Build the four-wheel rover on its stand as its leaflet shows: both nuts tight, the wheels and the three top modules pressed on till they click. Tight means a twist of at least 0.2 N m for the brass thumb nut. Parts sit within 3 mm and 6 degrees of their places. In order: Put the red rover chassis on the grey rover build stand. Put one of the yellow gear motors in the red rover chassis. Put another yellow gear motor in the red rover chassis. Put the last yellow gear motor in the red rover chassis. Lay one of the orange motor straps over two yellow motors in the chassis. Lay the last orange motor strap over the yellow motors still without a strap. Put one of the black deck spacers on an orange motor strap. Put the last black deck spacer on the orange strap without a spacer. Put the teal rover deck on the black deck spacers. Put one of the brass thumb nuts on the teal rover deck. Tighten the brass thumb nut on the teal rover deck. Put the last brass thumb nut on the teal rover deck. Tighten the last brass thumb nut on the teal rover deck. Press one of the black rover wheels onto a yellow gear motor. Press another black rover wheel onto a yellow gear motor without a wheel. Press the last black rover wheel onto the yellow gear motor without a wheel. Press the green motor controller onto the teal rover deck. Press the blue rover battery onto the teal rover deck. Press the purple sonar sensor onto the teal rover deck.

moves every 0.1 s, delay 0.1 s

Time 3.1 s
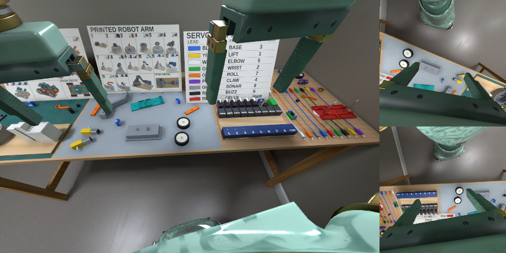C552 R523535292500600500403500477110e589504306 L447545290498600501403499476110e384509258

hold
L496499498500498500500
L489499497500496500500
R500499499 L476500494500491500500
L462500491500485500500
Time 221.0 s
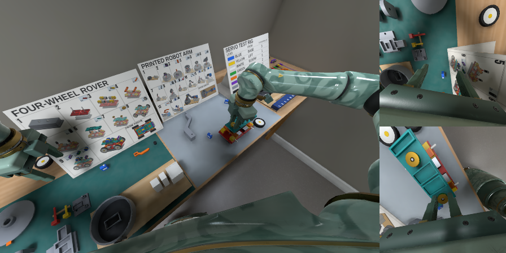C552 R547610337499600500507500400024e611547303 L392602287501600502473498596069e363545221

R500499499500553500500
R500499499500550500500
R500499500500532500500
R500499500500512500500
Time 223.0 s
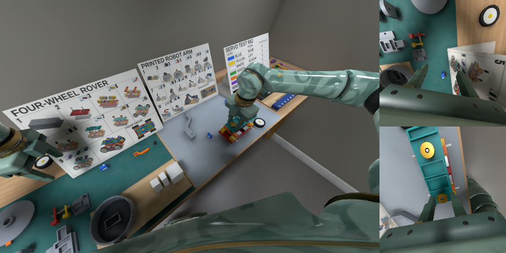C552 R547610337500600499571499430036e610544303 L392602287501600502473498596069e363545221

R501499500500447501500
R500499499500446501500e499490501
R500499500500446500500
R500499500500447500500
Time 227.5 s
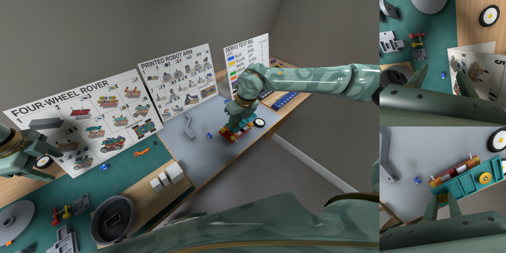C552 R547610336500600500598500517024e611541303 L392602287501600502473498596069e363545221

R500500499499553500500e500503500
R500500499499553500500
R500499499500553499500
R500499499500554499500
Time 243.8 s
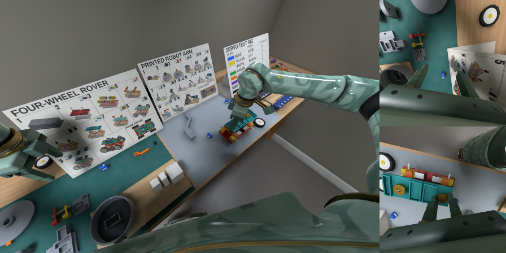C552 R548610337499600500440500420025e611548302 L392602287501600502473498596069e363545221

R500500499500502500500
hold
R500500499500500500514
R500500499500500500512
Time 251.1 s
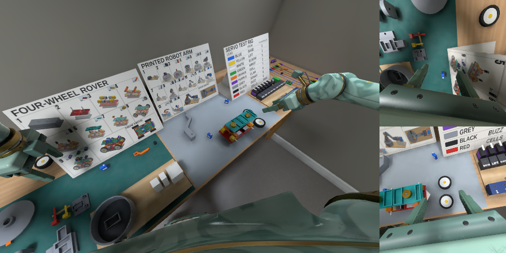C552 R593612361465582546580500560076e632542271 L392602287501600502473498596069e363545221

R499531499
R499518499e497500509
R500508500e499498505
Re499498502
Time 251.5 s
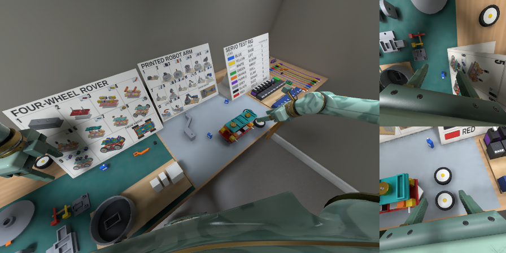C552 R592624360465582546580500560076e631543275 L392602287501600502473498596069e363545221

hold
hold
R500507500
R500515500
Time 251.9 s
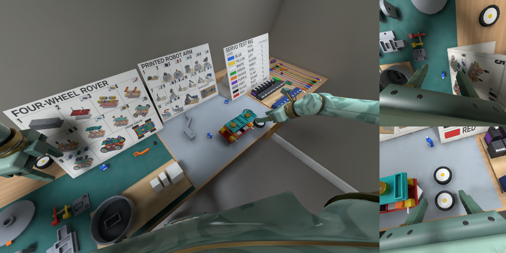C552 R592624361466582546580500560076e630543276 L392602287501600502473498596069e363545221

R500521500
R500521500
R501517500501500500500
R500510500
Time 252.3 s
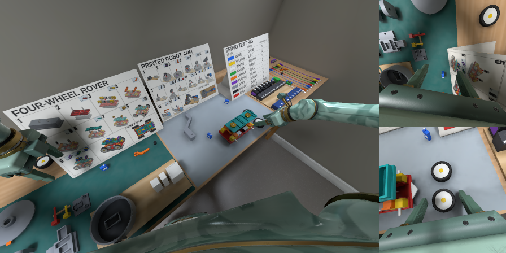C552 R592633361465582546580500560076e628545280 L392602287501600502473498596069e363545221

R499504500
hold
hold
R500500499500500500471
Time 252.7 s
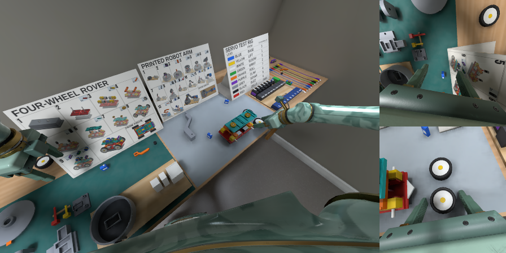C552 R592635361465582546580500560076e628545280 L392602287501600502473498596069e363545221

hold
hold
R500499500
hold
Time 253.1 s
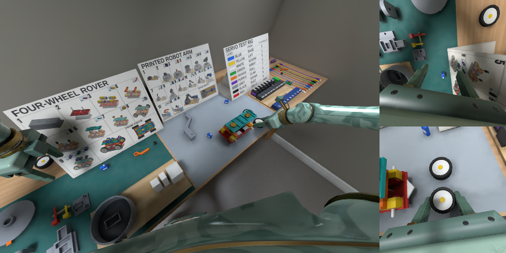C552 R592635361465582546580500560056e628545280 L392602287501600502473498596069e363545221

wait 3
Re501505497
hold
Re502506494
Re501508496
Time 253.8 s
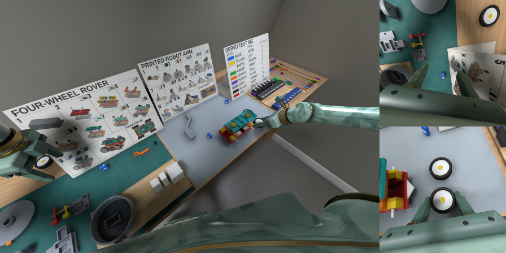C552 R592634361465582546580500560056e629547279 L392602287501600502473498596069e363545221

Re501509496
hold
Re501506496
hold
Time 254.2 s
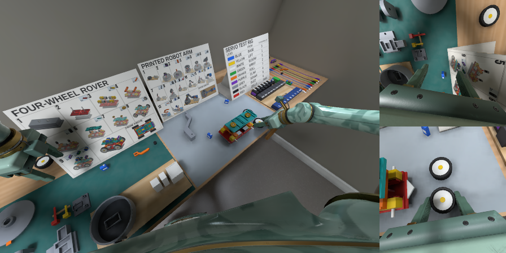C552 R592634361465582546580500560056e629549277 L392602287501600502473498596069e363545221

Re501508495
hold
Re501509494
hold
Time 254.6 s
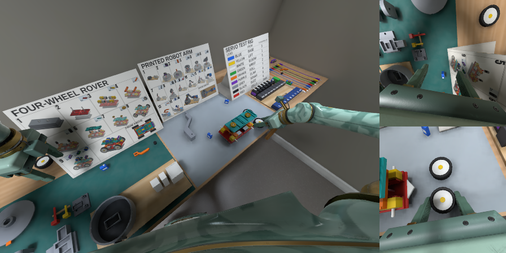C552 R592634361465582546580500560056e629552275 L392602287501600502473498596069e363545221

Re500510495
Re500511494
Re500512494
Re499513495
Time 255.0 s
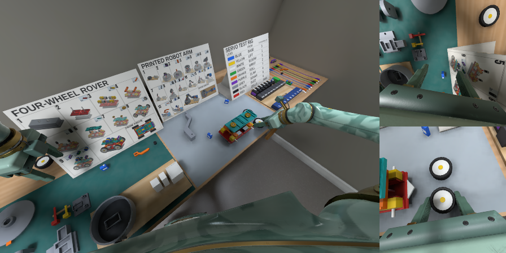C552 R592634361466582546580500560056e629557273 L392602287501600502473498596069e363545221

Re499514493
Re498518492
Re497518492
hold
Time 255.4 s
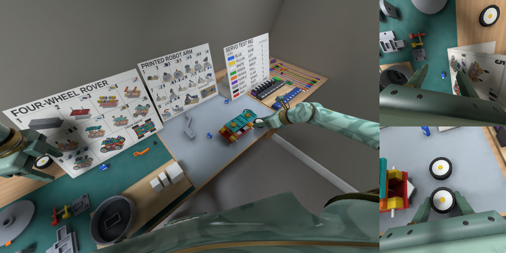C552 R592634361465582546580500560056e629563270 L392602287501600502473498596069e363545221

hold
hold
hold
hold
Re501494503
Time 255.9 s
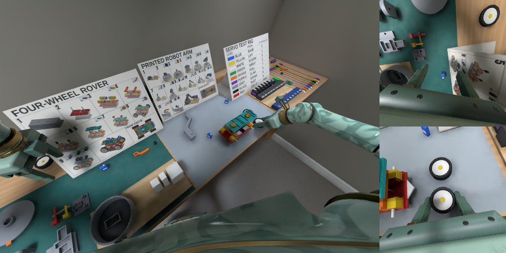C552 R592634361465582546580500560056e629564270 L392602287501600502473498596069e363545221

Re502491504
R500495500
R500488499
R500475500
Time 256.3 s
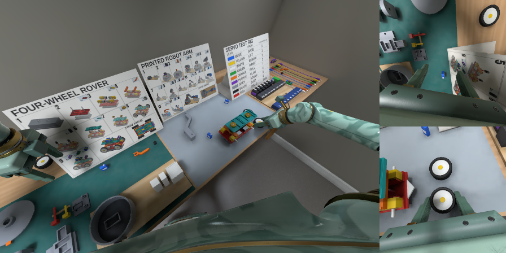C552 R592633361466582546580500560056e630560270 L392602287501600502473498596069e363545221

R501459500
R501448499
R500441499499500500500
R500444498498504499500
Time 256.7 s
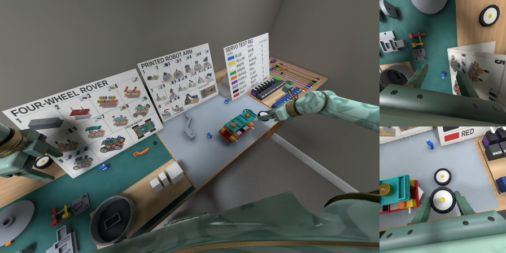C552 R593615361466582547580500560056e633542270 L392602287501600502473498596069e363545221

R499456496495511497500
R499472494491518496500
R500488493489523496500e498497506
R503497492488527495500e494486512
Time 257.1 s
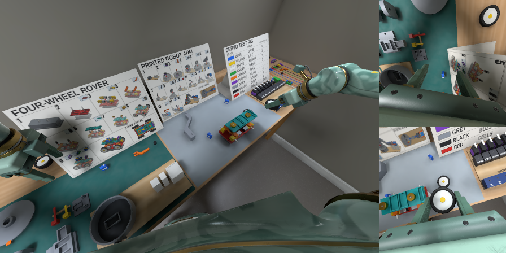C552 R592599359478587544590501543056e632532271 L392602287501600502473498596069e363545221

R502501489485531496500
R499501488483534497500
R497501487482536499500
R496501486481537502500
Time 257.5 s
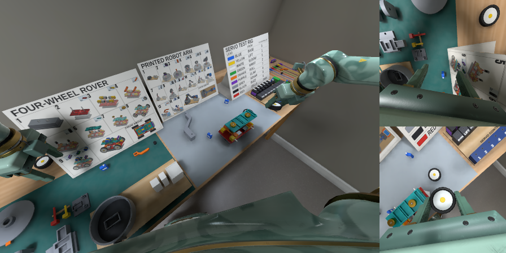C552 R593599354501596528600500497056e625519281 L392602287501600502473498596069e363545221

R496500486482536505500
R495500486483536507500
R493499486484536510500
R492499487485537512500
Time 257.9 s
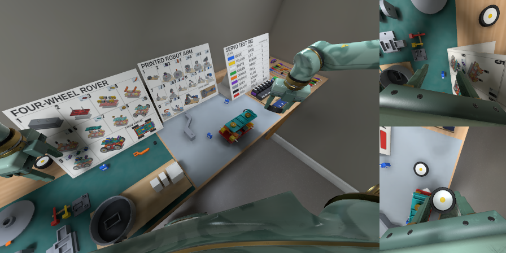C552 R590600349500600501584500446056e619515288 L392602287501600502473498596069e363545221

R492499488487536513500
R492499489488536515500
R491498490491536517500
R491498491493536517500e523529474
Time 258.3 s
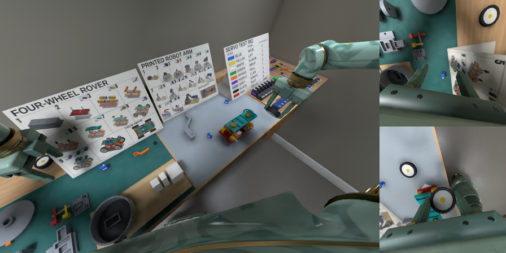C552 R587599344476596488544500410056e623521285 L392602287501600502473498596069e363545221

R491498492496536518500
R491498493498536518500
R490498495501536519500e519579449
R491498496503536519500
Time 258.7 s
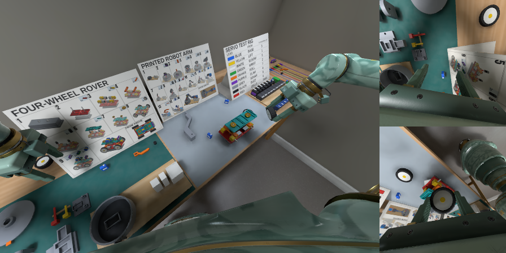C552 R583598342449586504492500400056e633545268 L392602287501600502473498596069e363545221

R494498497505537518500
R495497497508537516500
R496496498509535514500
R498498498510531512500
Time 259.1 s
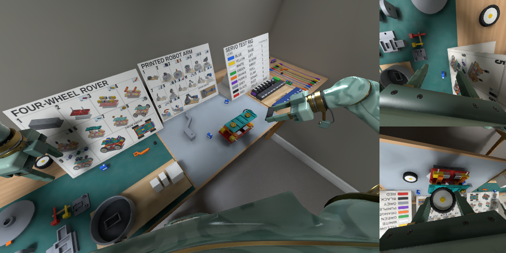C552 R580597341442569542441500419056e628575245 L392602287501600502473498596069e363545221

R498509499508522509500
R499523499505512505500
R500538500502505502500
R501550500
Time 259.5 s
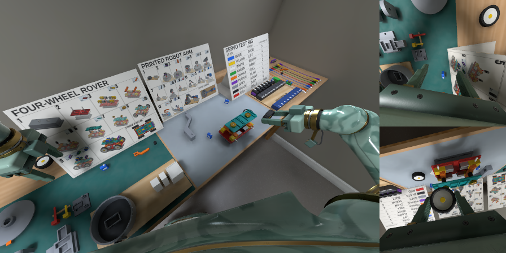C552 R580603341449558564421499438056e620587235 L392602287501600502473498596069e363545221

R501550499
R500543498
R499529498
R499517499
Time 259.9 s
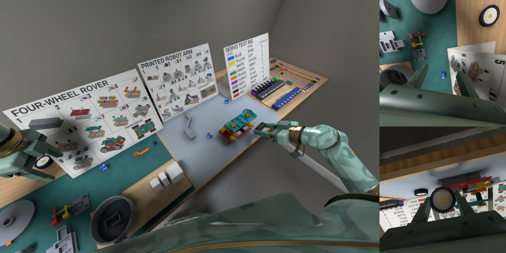C552 R580623340449558564421499439056e614593232 L392602287501600502473498596069e363545221

R500507499
hold
hold
hold
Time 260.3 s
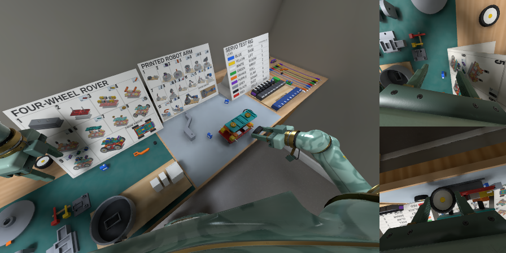C552 R580626340450558564421499439056e613594232 L392602287501600502473498596069e363545221

R499500501500501500500
R498500503500502500500
R497499505
R496499505
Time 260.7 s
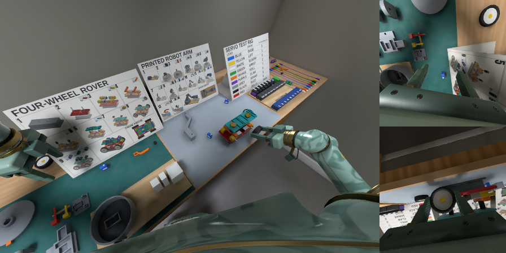C552 R579626342451558565420499440056e613594233 L392602287501600502473498596069e363545221

R495500506
R495500506
hold
R499499501
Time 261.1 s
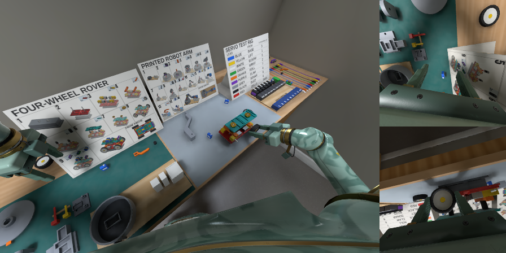C552 R577626344451558565420499440056e612595235 L392602287501600502473498596069e363545221

hold
hold
R499499502
R497499503
R497499504
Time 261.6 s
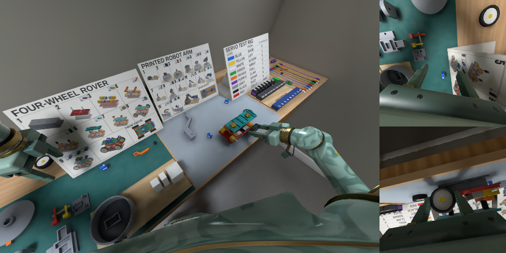C552 R577626344451558565420499440056e612595236 L392602287501600502473498596069e363545221

R497499504
hold
hold
hold
R500499500
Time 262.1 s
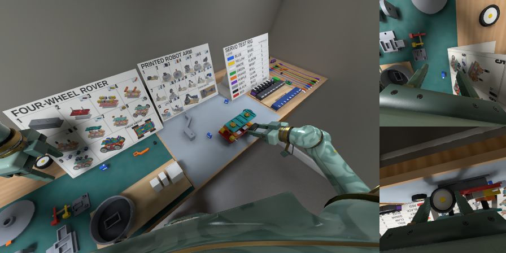C552 R576626345450558564420499439056e612595237 L392602287501600502473498596069e363545221

R502499497
R502499497
hold
hold
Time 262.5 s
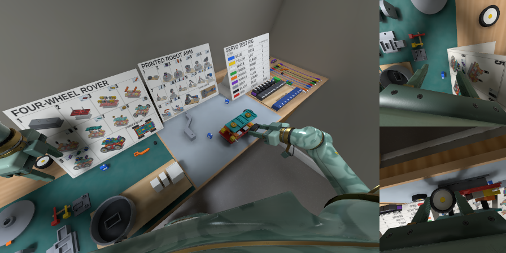C552 R577625344451558565420499440056e612595236 L392602287501600502473498596069e363545221

R501499499500500500515
hold
hold
hold
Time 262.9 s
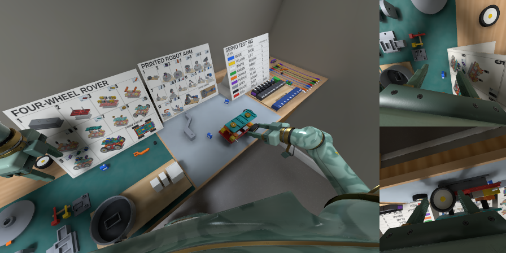C552 R577625344451558565420499440071e612595236 L392602287501600502473498596069e363545221

hold
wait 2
R505486493e507492494 L500491500
R509471488e512485489 L499481500500502501500
R508463487499500500500e515482491 L493464502500509502500
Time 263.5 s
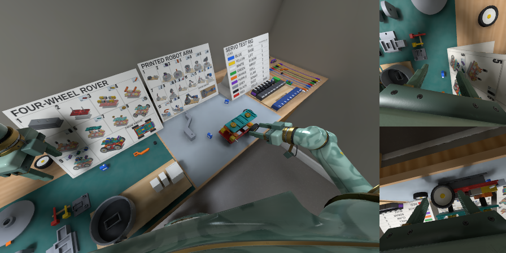C552 R579620341451558565420499440071e615592233 L392598287500600502474498597069e363544221

R506463488497500498500 L485450505499517504500
R503473487491500493500 L476443507499526508500
R502485484485500489500 L470442508500534510507
R502492479479500485500 L467446510501539511500
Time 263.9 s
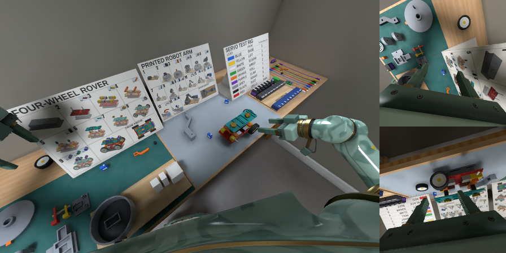C552 R581608335457570557419499441071e623582234 L382575290492600503510497599074e363537223

R503493474475500482500 L466453512502541512500
R504493472474500481500 L465469513504542511500
R505493471474500481500 L466484513506542510500
R504492471474500481500 L467494512508541509500
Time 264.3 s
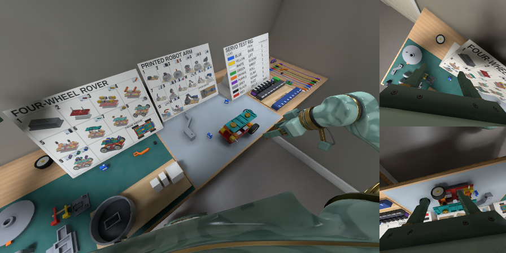C552 R582606324479594528419499441071e633562248 L368562295483597517565498576076e363533220

R504491474476500482500 L468498512510541509500
R504493481482500487500 L469502513511542507500
R503496488488500492500 L470507512512542505500
R501498494494500496500 L471522511512541502500
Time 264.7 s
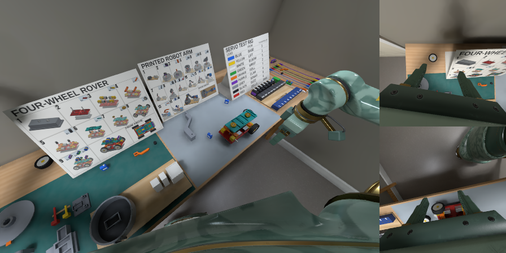C552 R584603316498600502419499441071e634549261 L355563301492591540597498524076e363536210

L472537510512541501500
R500499500 L474550509512537500500
L478556507511531499500
L486560503507521499500
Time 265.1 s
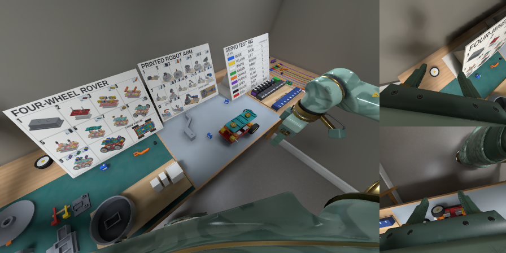C552 R584603315499600500419499441071e634548263 L345582305518584551595498470076e363539209

L493563500504511499500
L498563500502504500500
L499561501e499510515
L500556501
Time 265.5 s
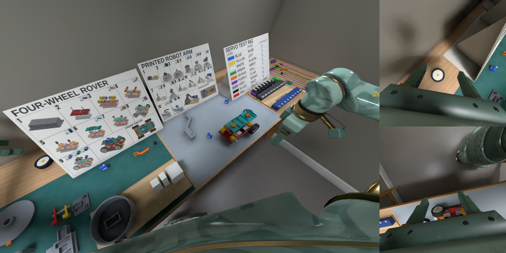C552 R584603316499600500419499441071e634548263 L343608306524582552592499460076e363544214

L500547500
L501535497
L500520498
hold
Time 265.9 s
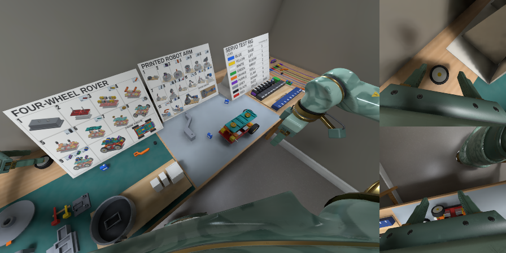C552 R584603316499600500419499441071e634548263 L343623306523582552592499460076e363548219

L500502500
hold
hold
L498507500
L497514500
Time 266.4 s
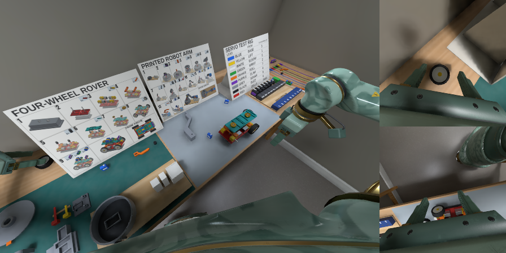C552 R584603316499600500419500441071e634548263 L343624306523582552592499460076e363549219

L498519500
L499520500
L500516500
L500510500
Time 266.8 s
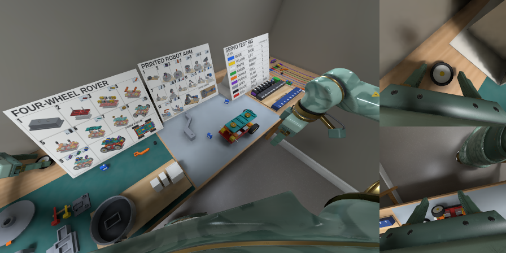C552 R584603316499600500419500441071e634548263 L342632306523582552592499460076e364553223

hold
L500501500
hold
L500499500500500500472
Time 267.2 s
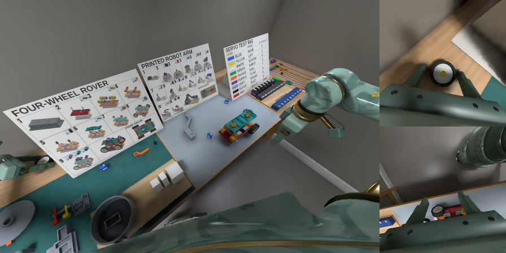C552 R584603316499600500419499441071e634548263 L342634306523582552592499461076e364553223

L500499500
hold
hold
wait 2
L500490499
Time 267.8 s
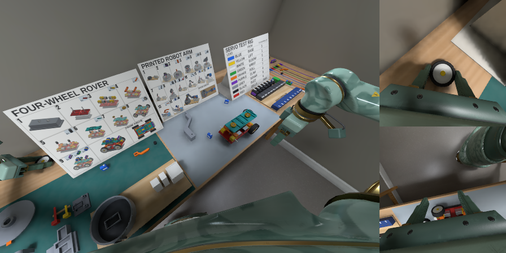C552 R584603316499600500419499441071e634548263 L342634306523582552592499461057e364553223

L500478499
L501460499
L502448496
L504448485
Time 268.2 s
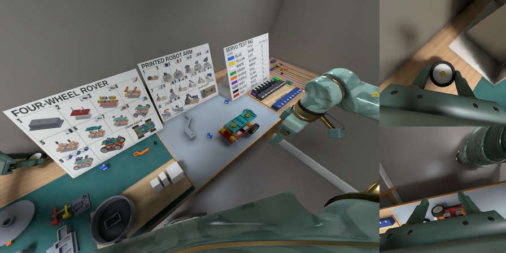C552 R584603315499600500419500441071e634548263 L342619305523582552592500461057e363547217

L507455472
L509465457
L510474450
L510483458e510490457
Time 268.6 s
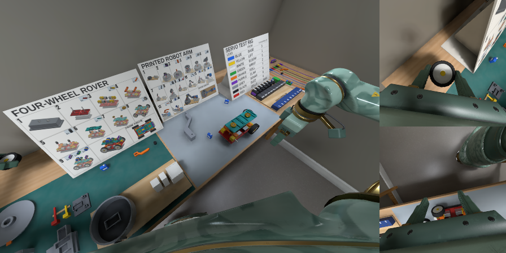C552 R584603316499600500419499441071e634548263 L346603290522582553592500461057e365539197

L508490472e508496473
L505496486
L502499495
hold
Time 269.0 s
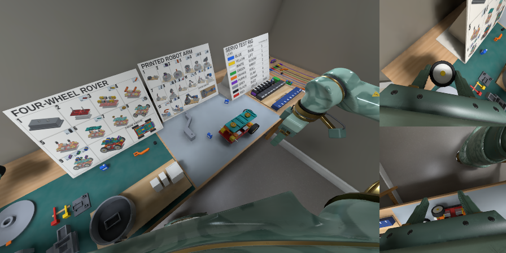C552 R584603315499600500419500441071e634548263 L348600282523582552592499461057e367538189

hold
hold
B501497501
B501492502
B502487504
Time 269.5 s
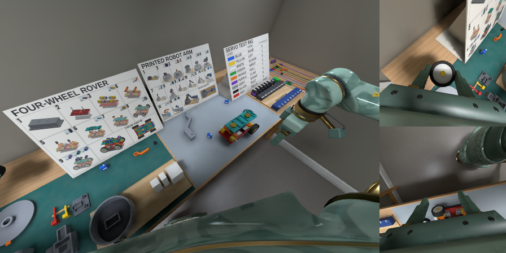C552 R584603315499600500419500441071e635548263 L348601282523582552592499460057e368538190

B504481506
B505475509
B506470511
B507465512
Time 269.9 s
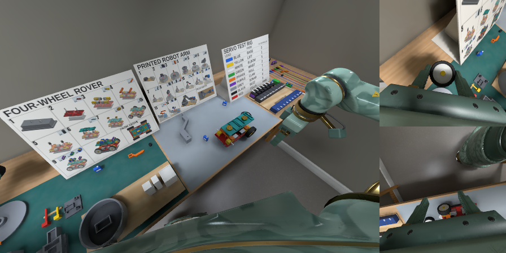C552 R584603315499600500419500441071e635548263 L348600282523582552592499460057e368538190

B509460513
B510456515
B510451516
B511447518
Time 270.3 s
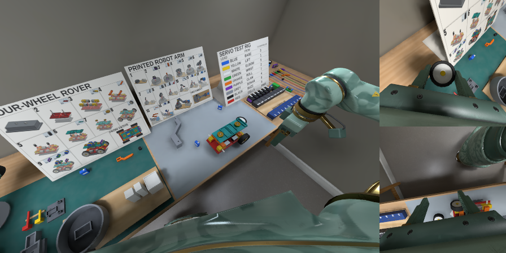C552 R584603315499600500419500441071e635548263 L348601282523582552592499461057e368538190

B512443519
B513440520
B513438521
B514436522
